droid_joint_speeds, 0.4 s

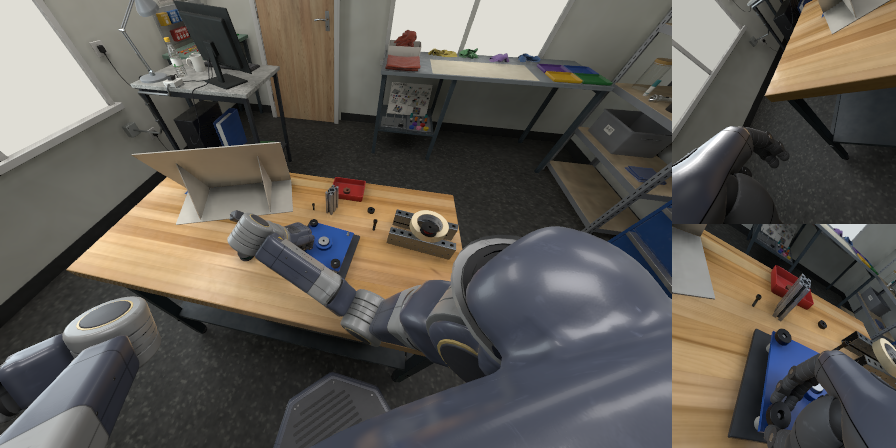R joints -15 30 -17 86 -32 -115 82, 490 -128 866, 0 -1 -100, 40 -92 1, 21, tips 16 27 124, 25 62 126, 6 64 125, -11 43 56, -22 42 51. L joints 3 63 77 101 -26 -107 -85, 410 472 943, 0 0 -100, -100 -1 0, 73, tips 15 -3 125, 24 -91 126, 6 -91 126, -10 -40 66, -21 -39 60. Torso joints 581. Base. Head -30 50. Camera 101 -37 1438, 56 -32 -76, -50 -87 0

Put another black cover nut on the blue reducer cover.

[0.33, -0.37, -0.15, 0.53, 0.25, 0.64, -1.09, 0.69, -0.003, -0.027, 0.003, 0.001, 0.026, 0.003, 0.000, 0.022, 0.002, 0.000, -0.002, 0.003, 0.000, 0.000, 0.000, 0.00, 0.00, 0.00, 0.00, 0.00, 0.00, 0.00, 0.24, 0.000, 0.000, 0.000, 0.000, 0.000, 0.000, 0.000, 0.000, 0.000, 0.000, 0.000, 0.000, 0.000, 0.000, 0.000, 0.000, 0.000, 0.000, 0.000, 0.00, 0.00]
